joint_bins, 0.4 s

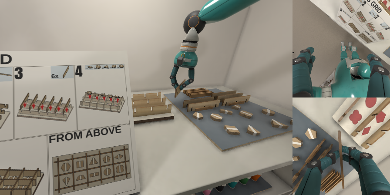R joints 86 107 -96 109 99 -58 4, 375 -491 116, 9 2 -100, 97 23 9, 0, tips 0 -10 145, 12 7 146, -12 7 146. L joints 118 65 -52 107 -54 115 -8, 338 154 454, 0 0 -100, 0 -100 0, 126, tips 0 75 145, 12 -74 147, -12 -74 147. Torso joints 466. Base. Head -46 25. Camera 172 -66 268, 63 -65 -42, -72 -70 0

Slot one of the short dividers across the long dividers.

152 119 106 132 129 130 83 0 128 128 128 128 128 128 128 128 128 127 128 128 128 128 128 128 255 128 128 128 128 128 128 128 128 128 129 128 128 128 128 128
